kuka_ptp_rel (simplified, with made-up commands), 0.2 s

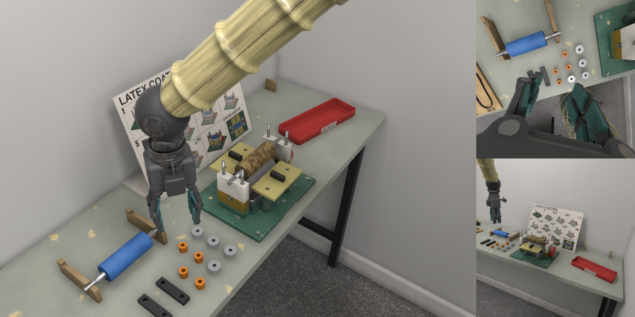R joints 146 -7 10 100 0 -45 62, 749 -79 198, 1 0 -100, -76 -65 0, 56. Torso joints 605. Base. Camera 432 397 792, 29 -72 -63, -93 -37 0

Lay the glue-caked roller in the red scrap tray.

PTP_REL {A1 2.35, A2 2.00, A3 -3.21, A4 2.12, A5 0.96, A6 -0.25, A7 3.86}
